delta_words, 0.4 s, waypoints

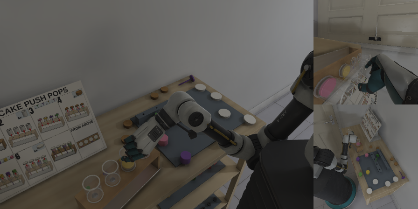R -85 607 490, -73 65 23, -30 0 -96, 36, tips 15 12 125, 15 82 126, 6 43 74, -10 41 65, -22 40 59. Base. Camera 803, 0 65 76, 100 -1 0

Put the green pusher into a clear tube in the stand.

R left 2 up 20 away 2 close 10t500509500i500491500m500500499r500500499l501499499 B500500500
